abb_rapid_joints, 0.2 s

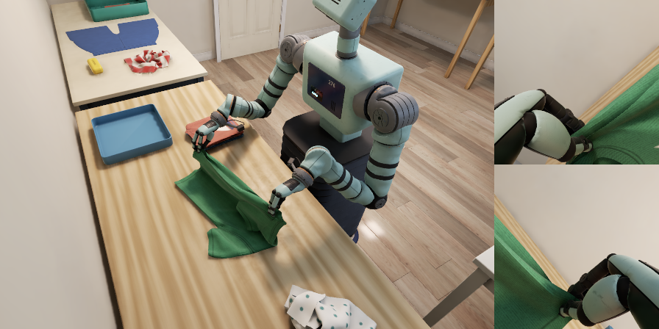R joints 21 17 -16 122 24 -73 39, 530 -125 115, 49 13 -86, 84 22 50, 1, tips 13 28 105, 18 41 105, 3 42 107. L joints 6 12 -11 141 6 -92 55, 448 242 129, 49 13 -86, -84 -22 -50, 0, tips 12 -29 105, 18 -42 105, 3 -42 106. Torso joints 233. Base. Camera 784 691 851, -35 -63 -69, -88 48 1
T_ROB_R: MoveAbsJ [21.2,16.8,-16.3,121.7,24.1,-73.4,38.7], vmax, fine, tool0;
T_ROB_R: g_MoveTo 0.9;
T_ROB_R: Set_thumb [13.0,28.2,105.1];
T_ROB_R: Set_index [18.1,41.1,105.2];
T_ROB_R: Set_middle [2.8,42.3,106.8];
T_ROB_L: MoveAbsJ [6.2,12.2,-10.9,140.7,6.5,-92.1,54.9], vmax, fine, tool0;
T_ROB_L: g_MoveTo 0.0;
T_ROB_L: Set_thumb [11.9,-29.4,104.7];
T_ROB_L: Set_index [17.9,-41.5,105.3];
T_ROB_L: Set_middle [2.7,-42.4,105.7];
Set_torso [233.0];
Set_base [0.0,0.0,0.0];

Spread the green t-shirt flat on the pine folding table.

T_ROB_R: MoveAbsJ [19.1,17.3,-17.8,117.6,21.3,-67.2,37.6], vmax, fine, tool0;
T_ROB_R: g_MoveTo 0.0;
T_ROB_R: Set_thumb [19.2,72.3,77.0];
T_ROB_R: Set_index [12.9,12.7,86.0];
T_ROB_R: Set_middle [4.8,24.9,95.7];
T_ROB_L: MoveAbsJ [3.4,13.9,-12.5,136.8,3.3,-86.1,56.3], vmax, fine, tool0;
T_ROB_L: Set_thumb [19.2,-71.9,77.8];
T_ROB_L: Set_index [14.0,-12.3,86.2];
T_ROB_L: Set_middle [5.2,-26.5,95.7];
Set_torso [253.9];
